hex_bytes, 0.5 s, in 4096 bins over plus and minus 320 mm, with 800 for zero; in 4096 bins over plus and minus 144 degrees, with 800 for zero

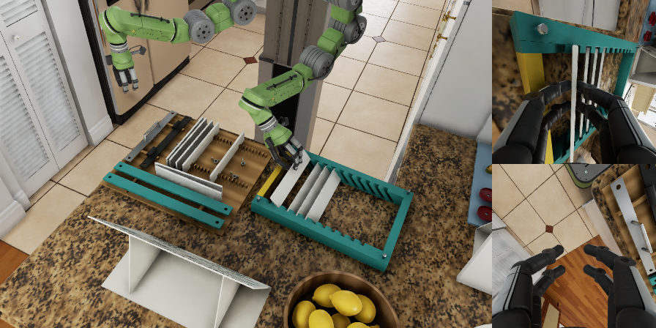R -409 918 1273, 0 100 0, 53 0 -85, 29, tips 18 -23 147, 18 23 147, -18 23 147, -18 -22 146. L 193 988 957, 58 74 -33, 65 -67 -36, 2, tips 18 9 147, 18 -9 147, -18 -10 147, -18 9 147. Base. Camera 1053, 2 72 69, 100 -3 0

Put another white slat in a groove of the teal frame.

8027FF7FF800800800C468008008008008008008008008008008008008028017FF800800800EB58008348048007C480A8007BE80A80083A810800800800
